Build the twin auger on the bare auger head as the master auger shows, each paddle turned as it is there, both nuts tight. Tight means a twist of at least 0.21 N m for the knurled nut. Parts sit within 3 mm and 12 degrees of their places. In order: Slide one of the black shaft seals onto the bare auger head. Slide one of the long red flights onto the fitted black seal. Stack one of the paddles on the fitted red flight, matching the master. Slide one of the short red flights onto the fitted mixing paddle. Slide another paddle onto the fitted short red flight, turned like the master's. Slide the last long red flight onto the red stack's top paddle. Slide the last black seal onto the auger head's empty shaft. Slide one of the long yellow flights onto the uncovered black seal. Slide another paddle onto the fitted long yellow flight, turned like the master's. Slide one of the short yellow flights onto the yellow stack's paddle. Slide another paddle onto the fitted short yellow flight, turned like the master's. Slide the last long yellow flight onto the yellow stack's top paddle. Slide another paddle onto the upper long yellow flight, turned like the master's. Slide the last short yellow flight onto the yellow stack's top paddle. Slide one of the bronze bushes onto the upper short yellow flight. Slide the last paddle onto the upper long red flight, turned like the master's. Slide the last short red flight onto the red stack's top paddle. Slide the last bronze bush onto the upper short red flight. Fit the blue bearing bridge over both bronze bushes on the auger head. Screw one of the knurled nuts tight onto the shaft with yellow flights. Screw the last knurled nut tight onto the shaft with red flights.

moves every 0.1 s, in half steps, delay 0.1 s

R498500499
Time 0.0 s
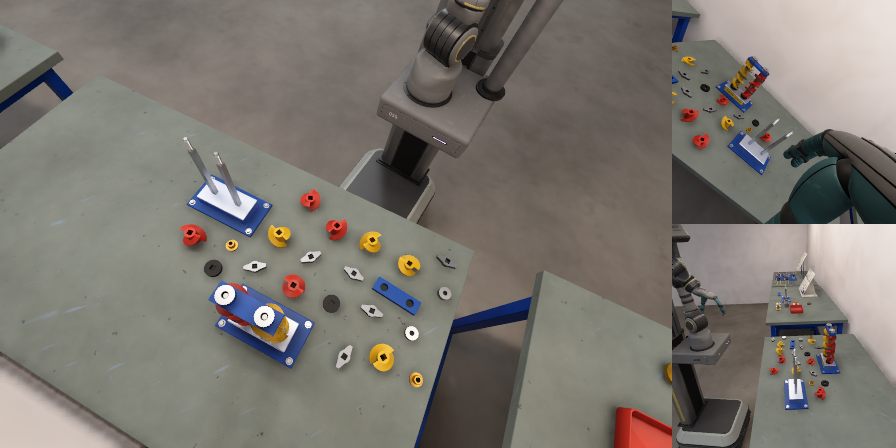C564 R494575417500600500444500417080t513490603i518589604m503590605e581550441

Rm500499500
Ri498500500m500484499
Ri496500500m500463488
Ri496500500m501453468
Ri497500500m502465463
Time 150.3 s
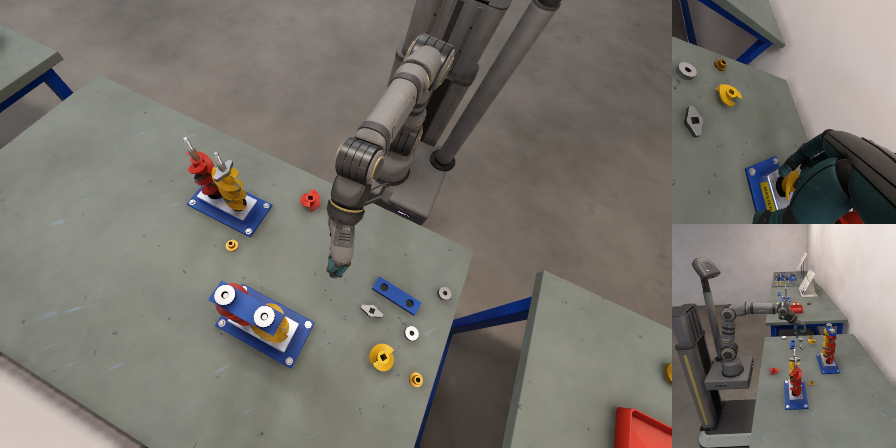C564 R509643292477597500503500400025t513513604i513566605m506536562e554601387

R563540419494440523500
R561540420492440523500
R561540420488440521500
R561540420486440522500
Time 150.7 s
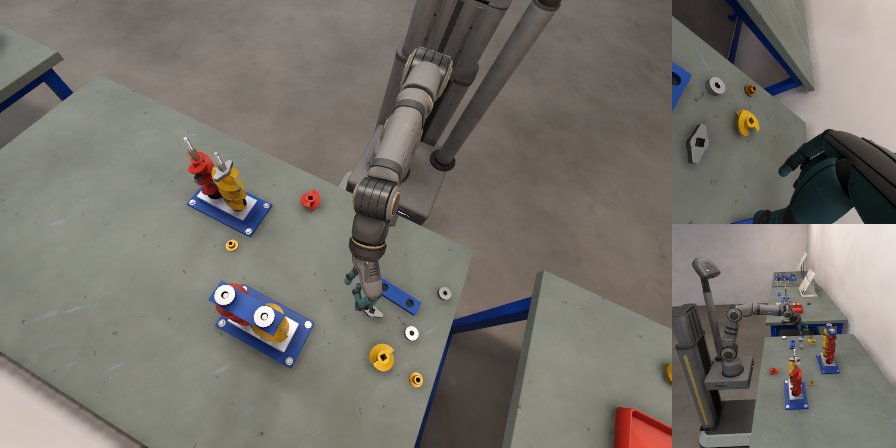C564 R520651277465593486539501408025t513513604i513566605m506536562e552602379

R561542420484438520500
R559542419482440519500
R555546424481442517500
R550548431480448514500
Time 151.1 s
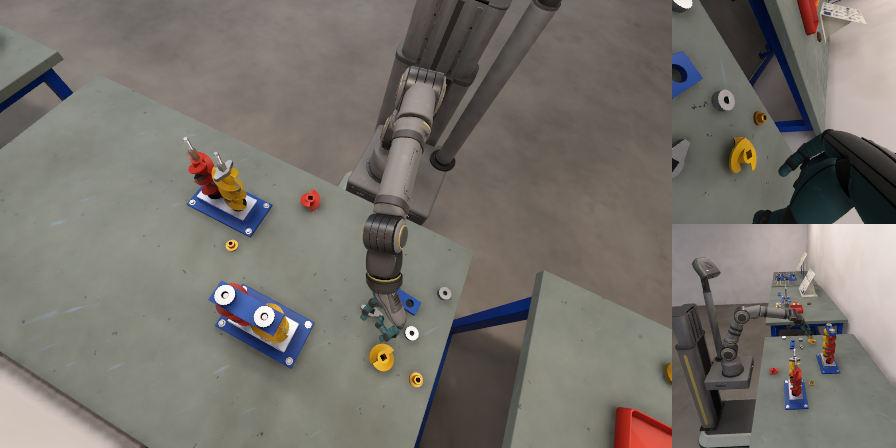C564 R532659260463585462573501431025t513513604i513566605m506536562e548608368

R535548449486460510500
R522546468490476505500
R507530486496488501500
R501516496
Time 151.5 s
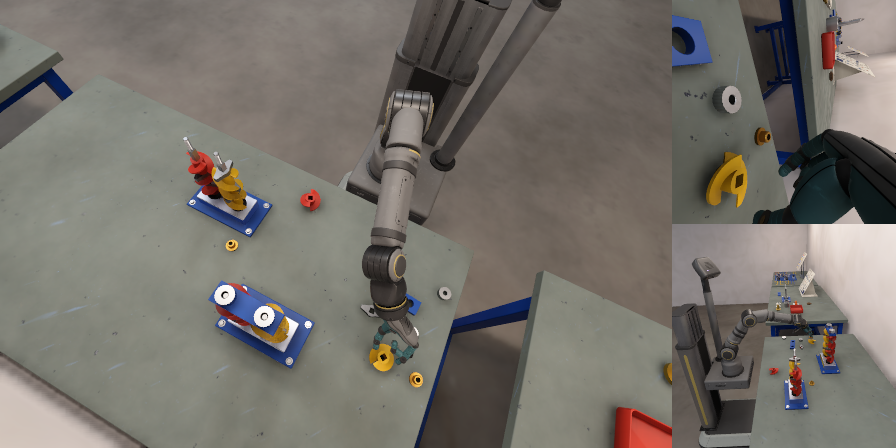C564 R539666251468579448586501449025t513513604i513566605m506536562e544612362

hold
R499500502
hold
R500502500
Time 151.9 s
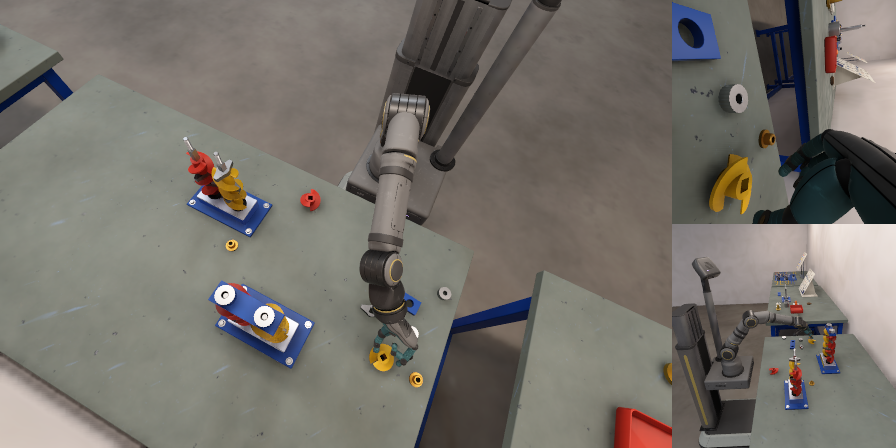C564 R539668250470579447587500451025t513513604i513566605m506536562e543613361

R498520499
R498542499
R497552501
R499546502
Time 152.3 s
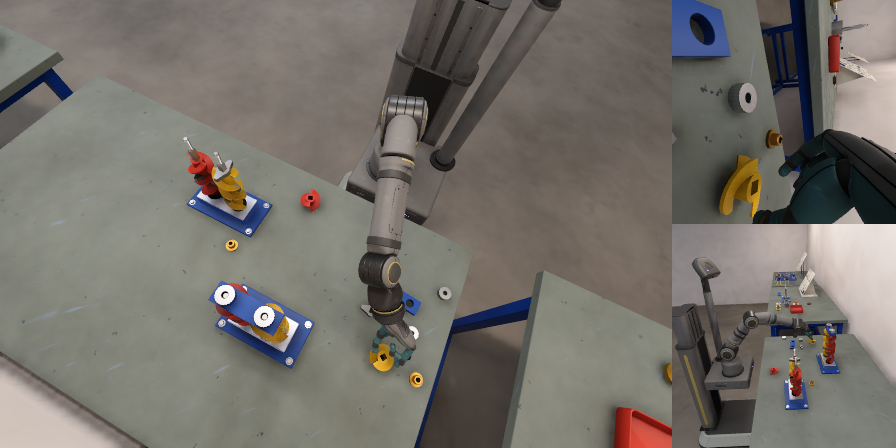C564 R539673250470579447587500451025t513513604i513566605m506536562e542613361

R499528502
hold
R500502500
hold
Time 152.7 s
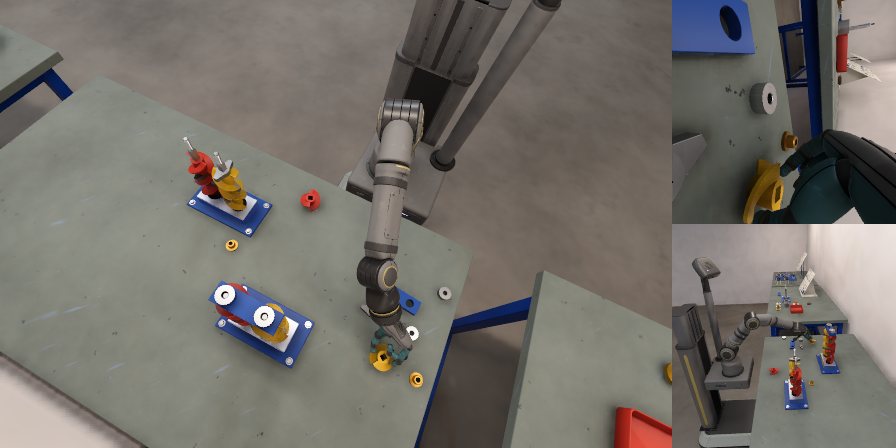C564 R539678250470579447587500450025t513513604i513566605m506536562e541614360

hold
Rt500505500i500495500
hold
Ri500495500
Rt500504500i500495500
Ri500495500
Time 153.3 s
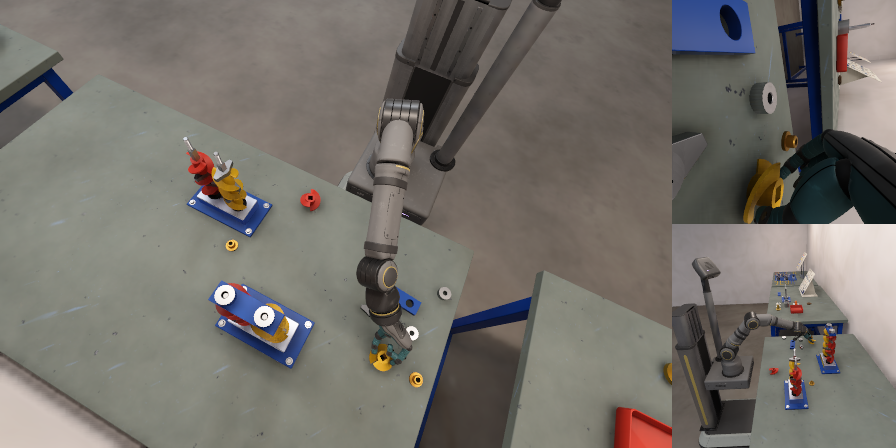C564 R539678250470579447587500450019t513517604i513561605m506536562e541615360

Rt500503500i500494500
Rt500503500i500494500
Rt500504500i500496500
Ri500496499
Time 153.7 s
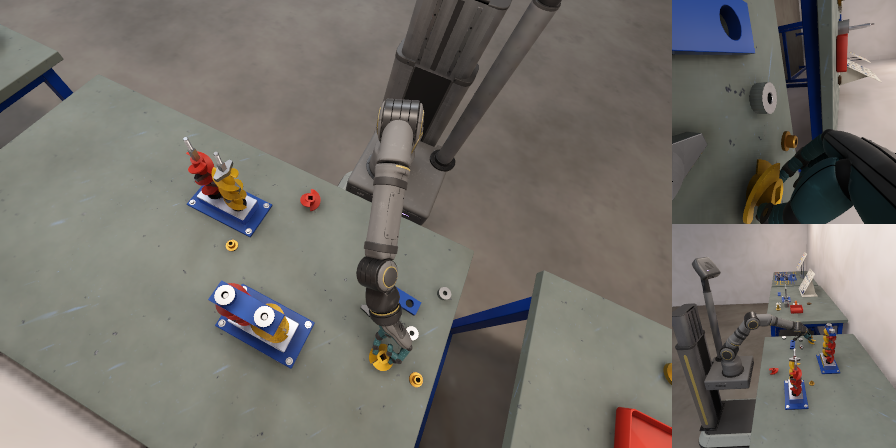C564 R539678250470579447587500450014t513519604i513556606m506536562e541615360

Rt500508498i501491497m500500498
Rt501512497i502488496m500500497
hold
R497486501t501513497i502488497m500500497
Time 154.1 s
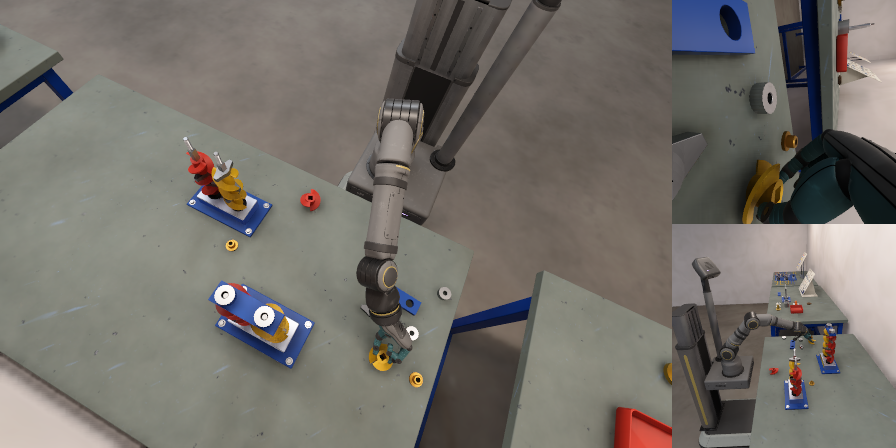C564 R539678250470579447587500450012t513520604i513554605m506536560e541615360

R496464505499502502500i502488496
R481438517499506502500m500500497
R462422535500512500500
R435418555500518500500
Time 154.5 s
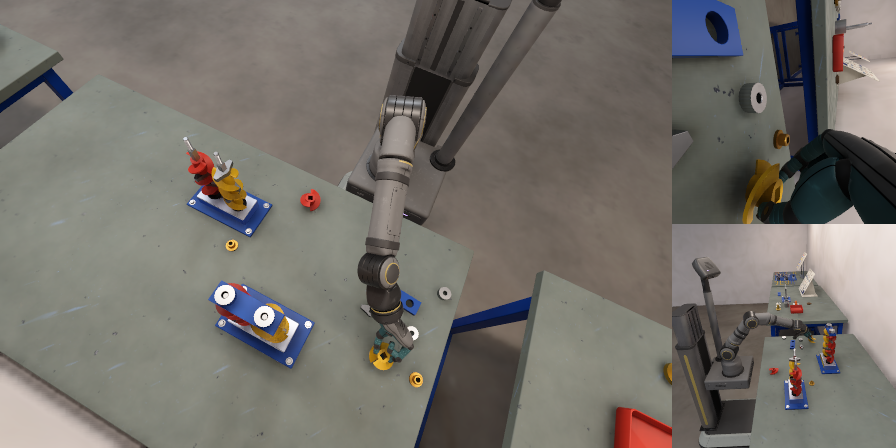C564 R538673251469579447586500449012t513520604i513554605m506536557e542613362

R419420573500524500500m500500497
R409426582500526500500
R406428585500528500500
R406430585500526500500
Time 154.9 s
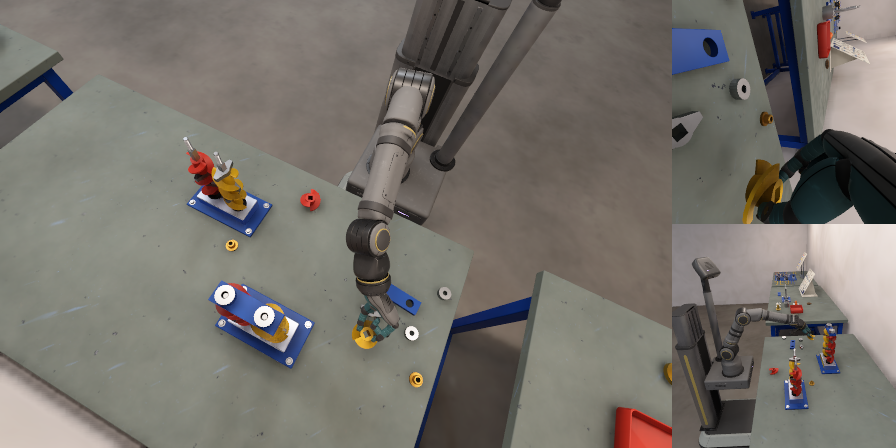C564 R523657265461579452578500437012t513520604i513554605m506536554e546605376

R408430586502526501500m500501499
R407430588503526499500
R407430588503526499500
R406428590500524500500
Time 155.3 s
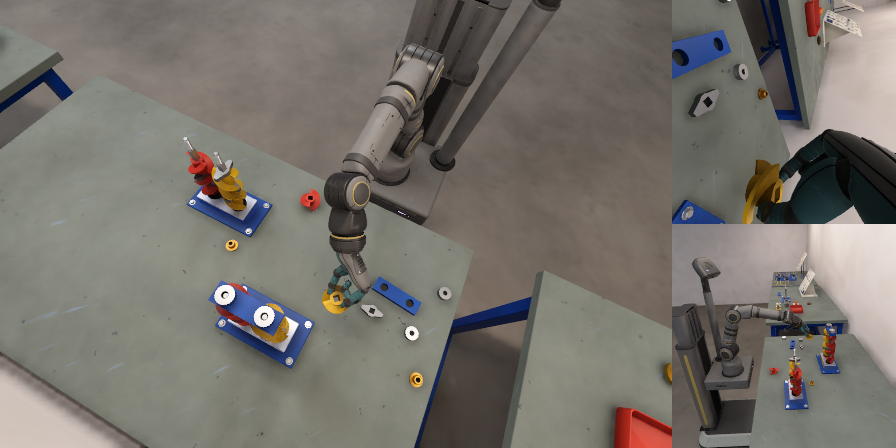C564 R507645280454579459567500426012t513520604i513554605m506537553e550601385

R408428590500522500500
R410430591500522500500
R409434593502524501500
R409438593502526501500
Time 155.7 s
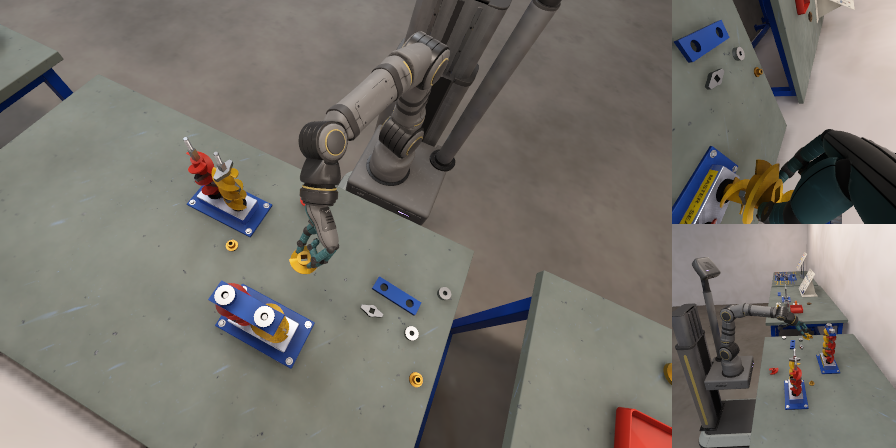C564 R493634294450579464557500418012t513520604i513554605m506537553e551600389

R409442595500528500500
R409446595500530500500
R409448595500532500500
R411450593502534501500
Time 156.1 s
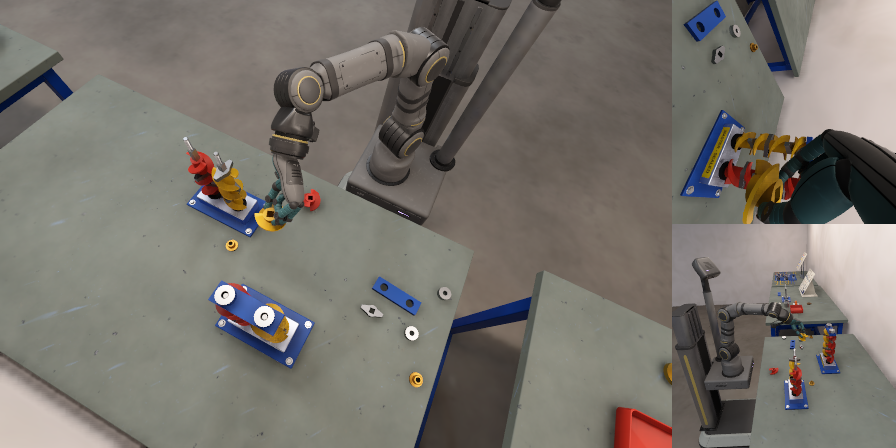C564 R477623311444579473543500410012t513520604i513554605m506537553e551600391

R411452593500534500500
R411456593500534500500
R412460590500534500500
R426474575502528501500
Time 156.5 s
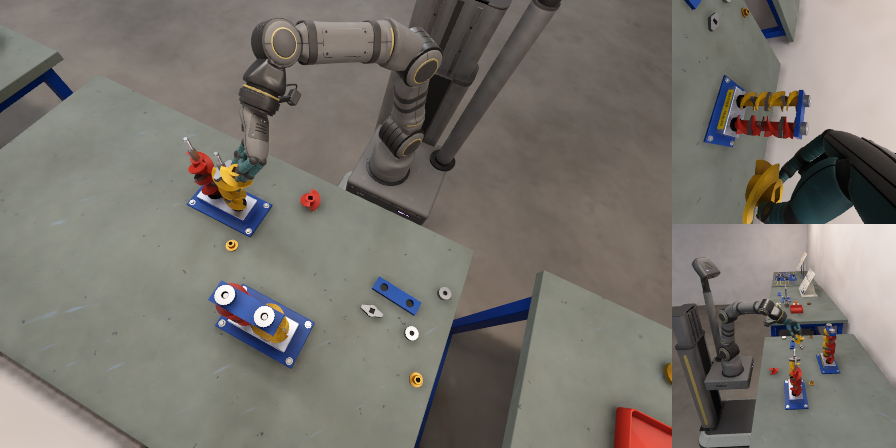C564 R461614329440579485524500403012t513520604i513554605m506537553e547601391

R447498553502520501500
R470514530500512500500t502514497i501489497m500501500
R487514512
hold
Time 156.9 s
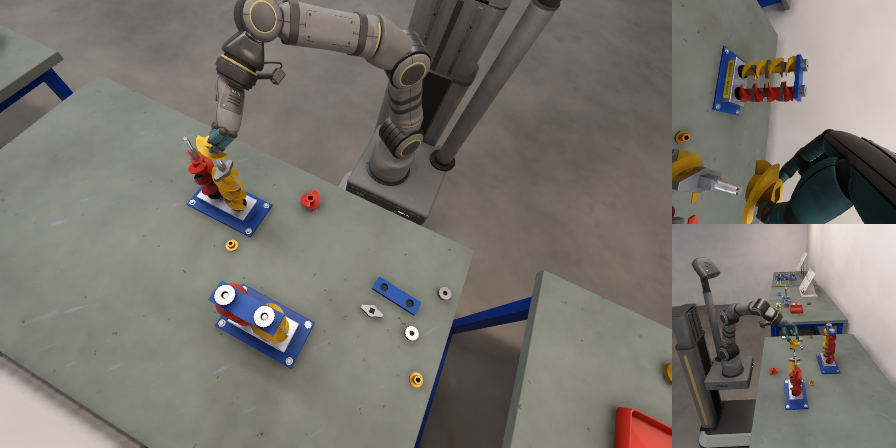C564 R450612340439579494510500401012t513520604i513554605m506537553e543602391

hold
hold
hold
hold
R501500498
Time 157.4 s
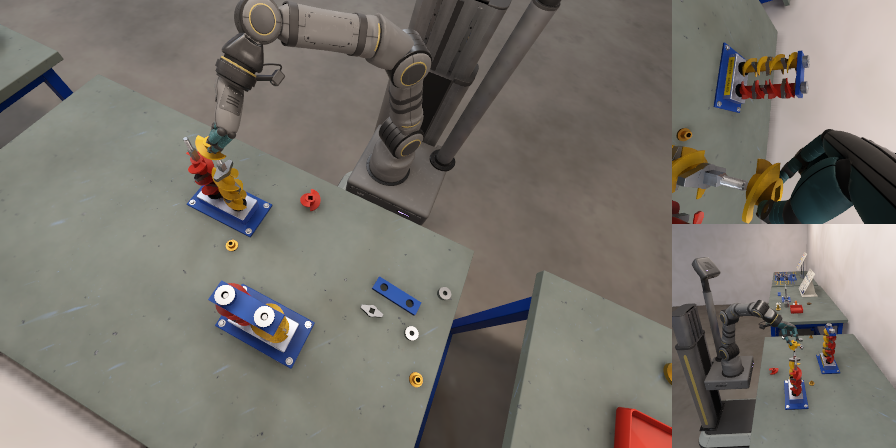C564 R450613340439579494509500400012t514521604i513555605m506538552e543602391

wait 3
R498504499500498500500
R498508499
R497520501
R500530500500498500500
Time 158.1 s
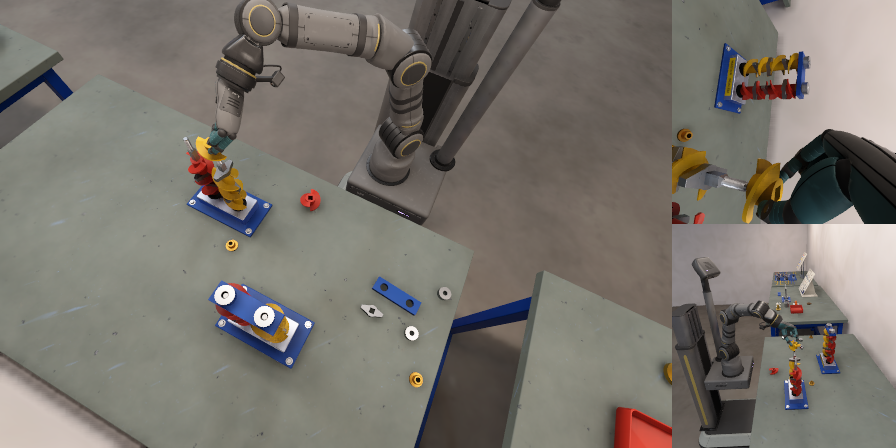C564 R450614340439579494510500401012t514521604i513555605m506538552e543602391

R500540500t500512497i502487496
R500542500
R498544499
R498544499
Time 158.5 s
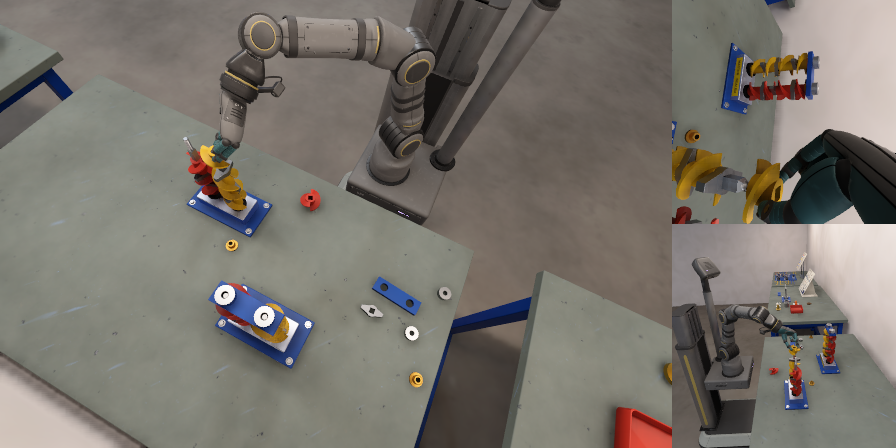C564 R450621340439579493511500401012t513521604i513555605m506538552e545601392

R500542500
R500536500
R500524500
hold
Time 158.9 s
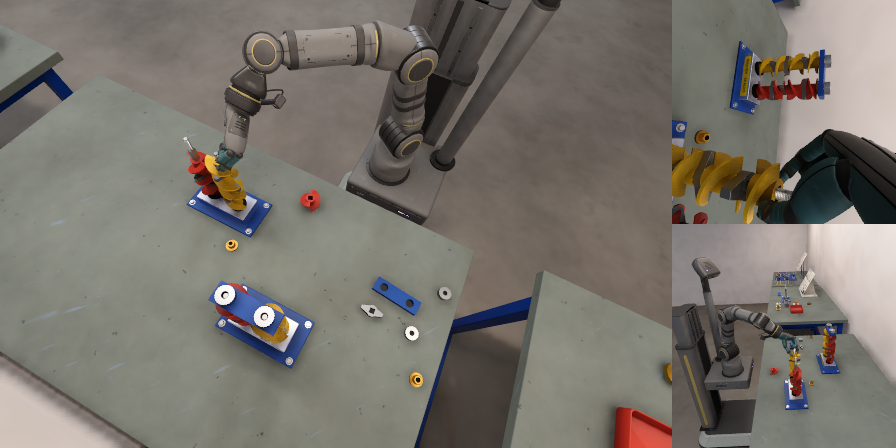C564 R450629340439579493511500401012t513521604i513555605m506538552e547601393

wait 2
Rt500506499i501493499
Rt501500500i500499500
Rt500499500i500501500
R501498498t500498500i500501500
R509482499t500498500i500502500
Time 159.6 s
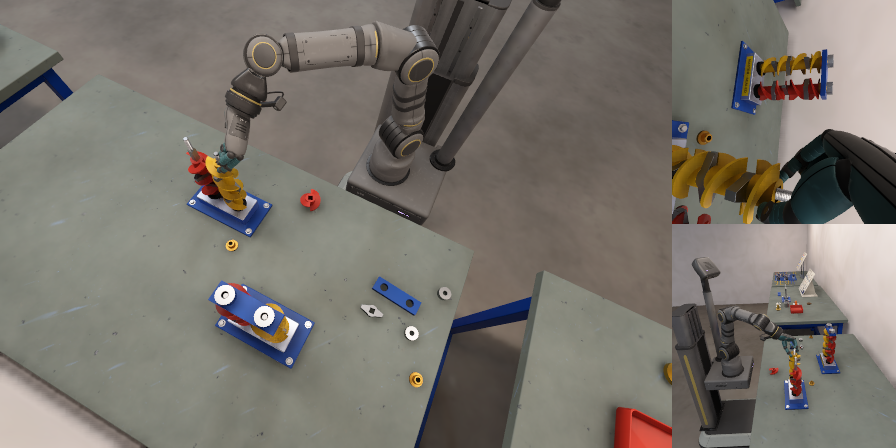C564 R450629340439579493511500401015t513520605i513556606m506538553e547601393

R525464502t500497500i500503500
R553454506t500493500i500508500m500499503
R576456508t500496500m500498506
R578466507m500498506
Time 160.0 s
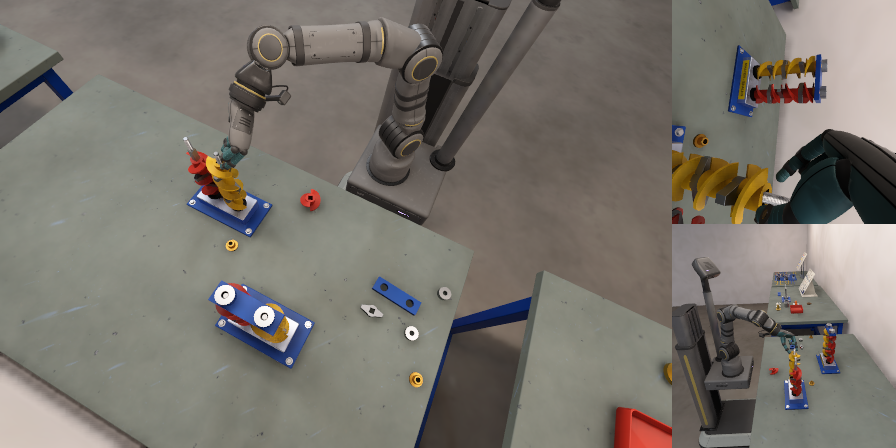C564 R454624341439579493511500401020t513516605i513560606m506538553e550600394

R562476505m500500506
R535488502i500500499
R515494501
Rm499500502
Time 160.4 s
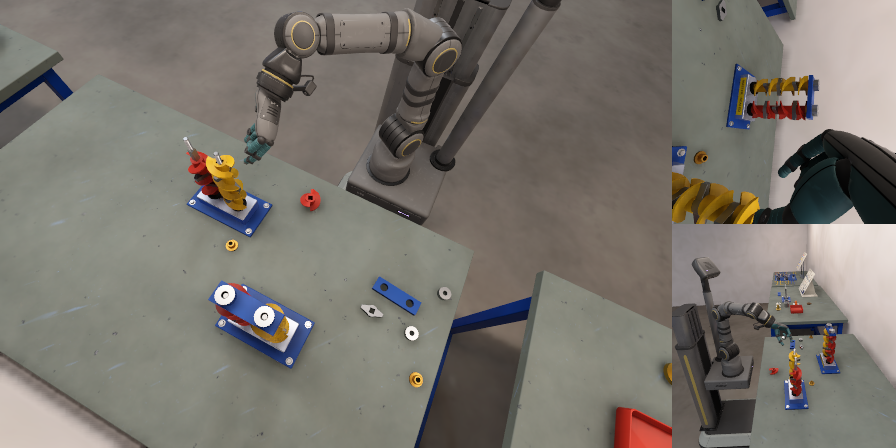C564 R465619342439579493511500401024t513514605i513565606m506537561e559600399

hold
Rm500500501
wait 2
R499498497
R499490497e503490497
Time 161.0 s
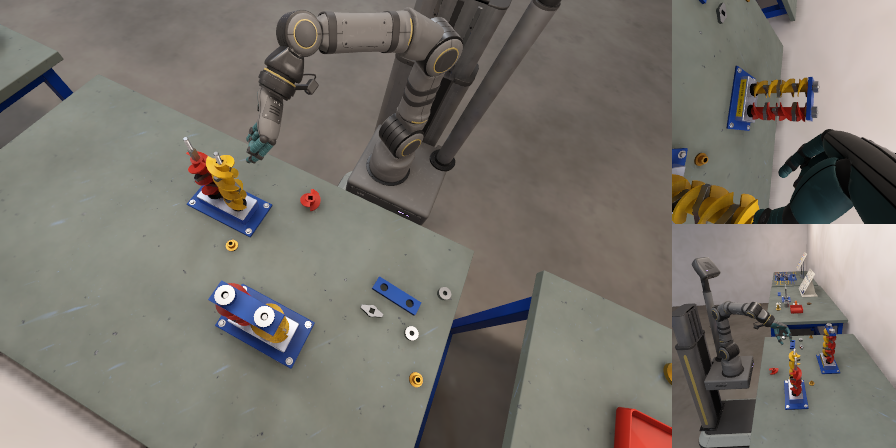C564 R466619342439579493511500401024t513514605i513564605m505537563e559600399

R499478497e503478497
R498466499e503464499
R498456499e500456500
R500444500e500452500
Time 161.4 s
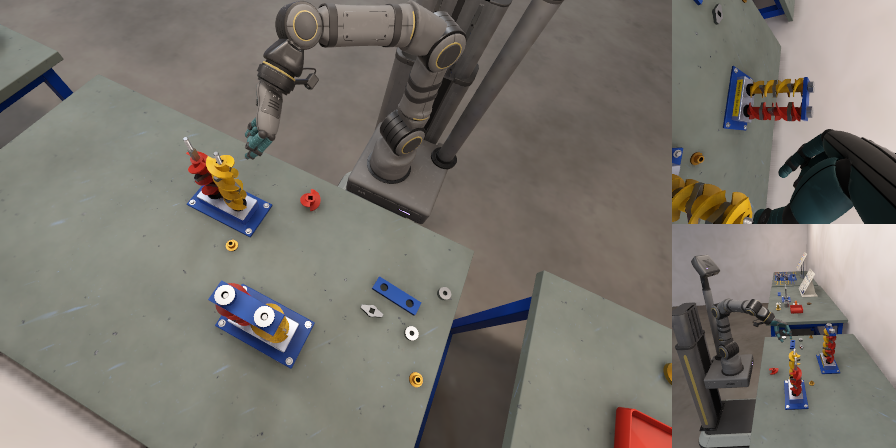C564 R466614342439579493511500401024t513514605i513564605m505537563e559594398

R500438500e498450499
R498442499e500450500
R498446499e498450499
R498452499e500450500
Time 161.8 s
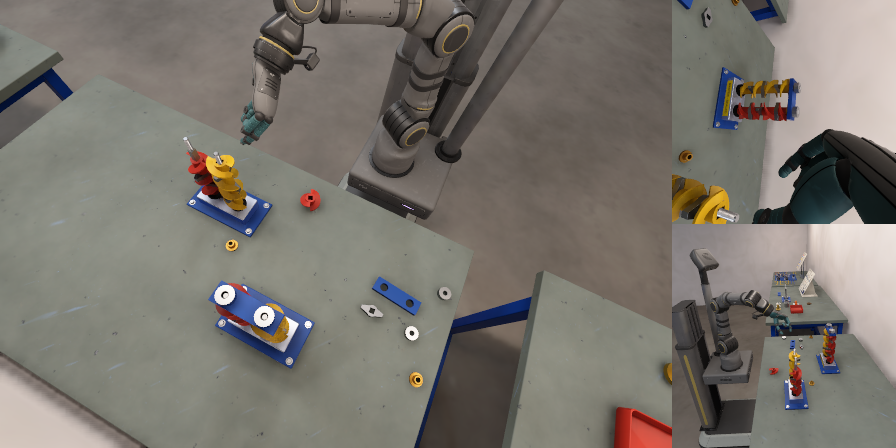C564 R466604342439579493511500401024t513514605i513564605m505537563e559588398

R500450500e502450501
R499450497e502450501
R499450497e502450501
R499450497e500450500
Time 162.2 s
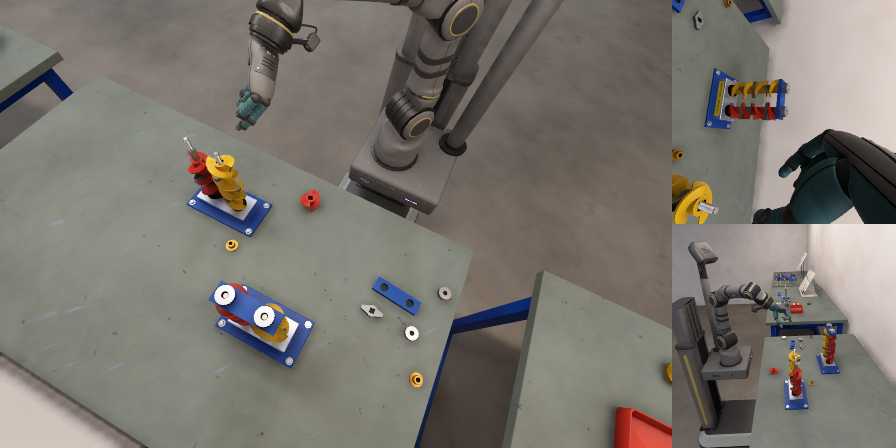C564 R466594342439579493511500401024t513514605i513564605m505537563e559577398

R498452499e502450501
R498450499e502450501
R498450499e502450501
R498448499e502450501
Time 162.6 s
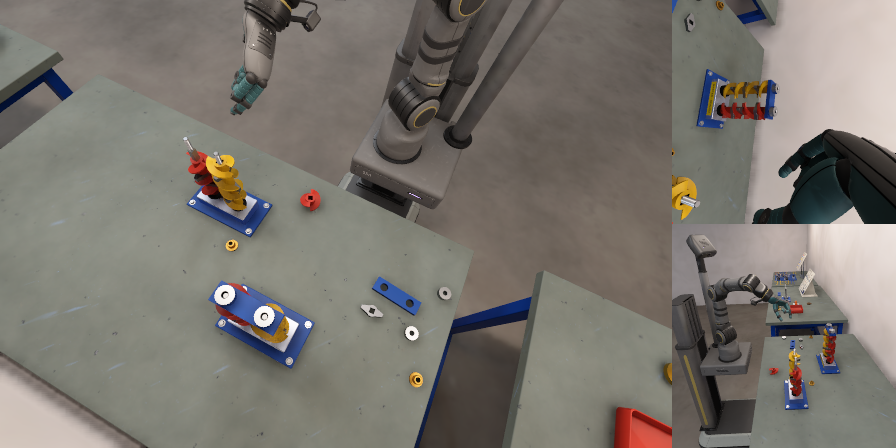C564 R466587342439579493511500401024t513514605i513564605m505537563e559570398

R500450500e502450501
R500450500e502450501
R500452500e502450501
R499450497e500450500
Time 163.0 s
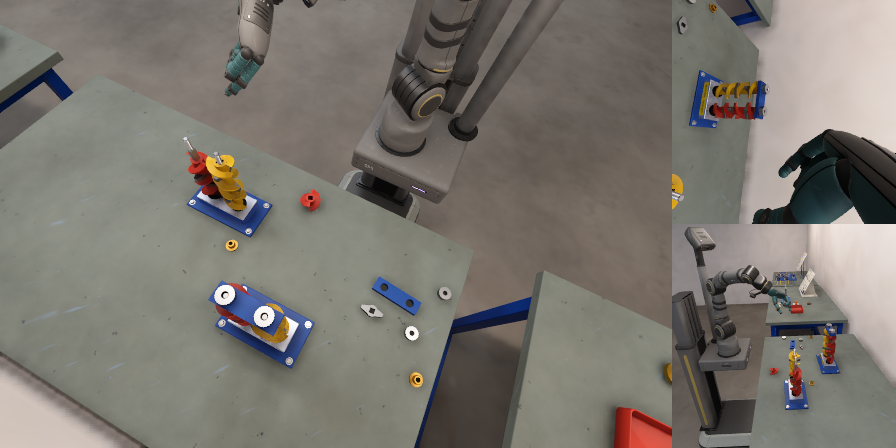C564 R466578342439579493511500401024t513514605i513564605m505537563e559561398

R499450497e500450500
R499452497e500450500
R498462499e504450501
R498474499e504460501
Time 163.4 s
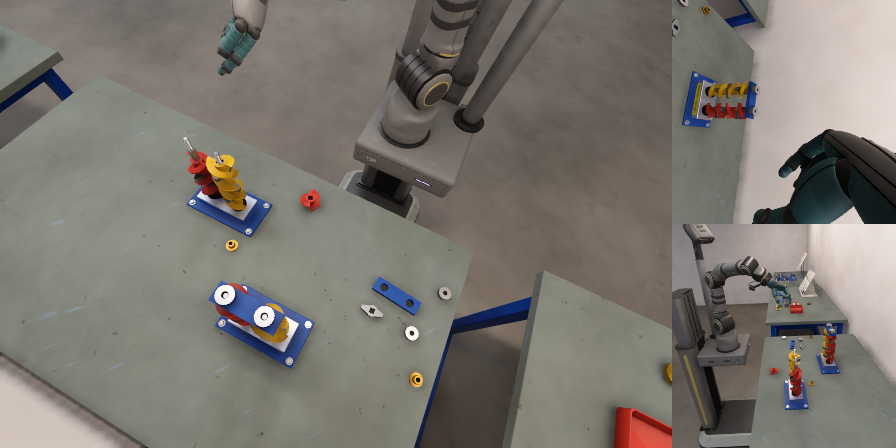C564 R466569342439579493511500401024t513514605i513564605m505537563e559552398

hold
hold
hold
hold
hold
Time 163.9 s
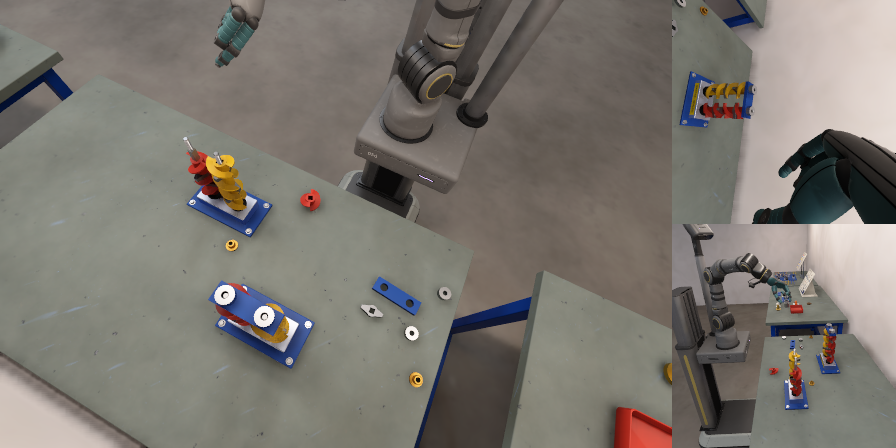C564 R466567342439579493511500401024t513514605i513564605m505537563e560547398

R507508479501502498500t500503500i500498500
R518520456502504494500t500504500i500497500m500500499
R535538419502506490500t500508499i501493500m500500498
R546550395500508487500t500501500i500499500m499500500
R556560380501508485500m500500501
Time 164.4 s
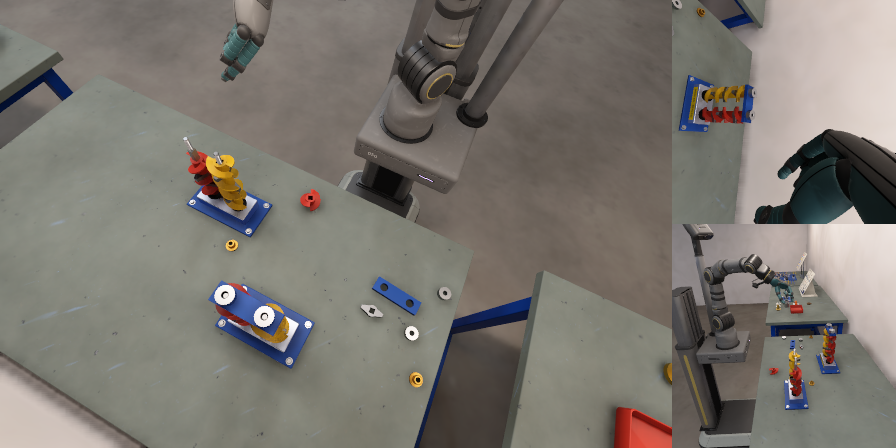C564 R469570336441581495509500400018t513518604i513561605m505537562e560547398

R558564374502508484500m500500501
R560566375500508481500
R561570377500510483500t500499500
R564576383498510482500
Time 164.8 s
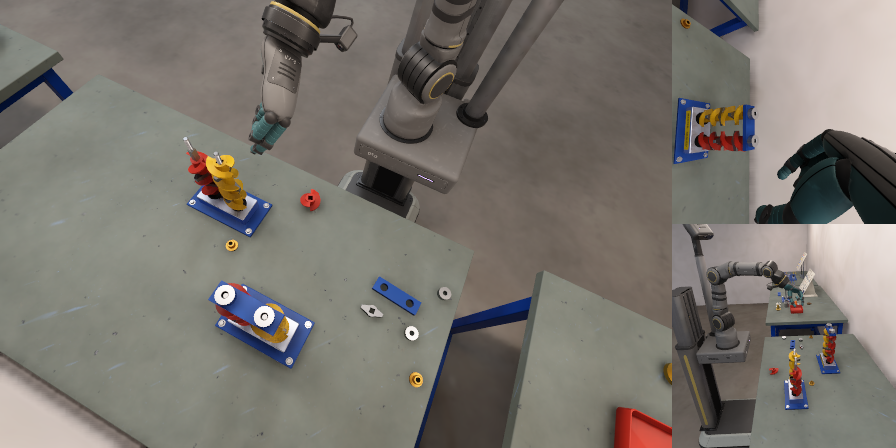C564 R479581314449586499504501400019t513517605i513562605m505537562e556547394

R565580385498512482500
R565586391498512482500
R567590397498512482500
R569596404498512482500
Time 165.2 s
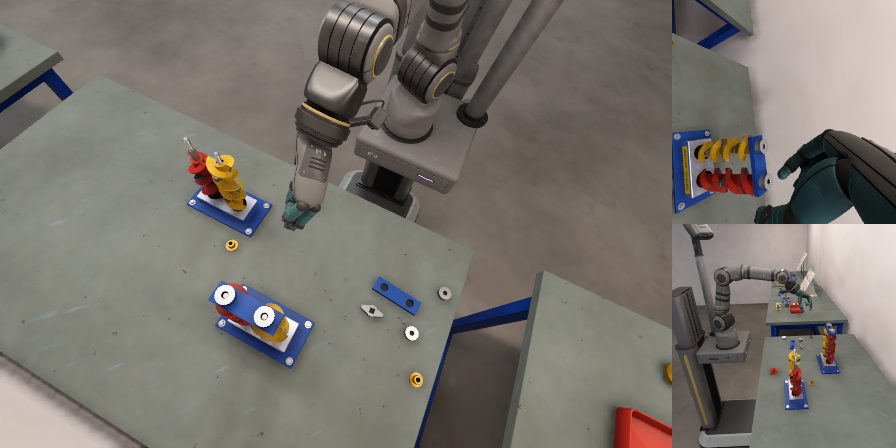C564 R491595294459591502496501400020t513517605i513562605m505537562e550549386

R570600411498514482500
R573604416498514482500
R575604421497514484500
R578604424495516483500
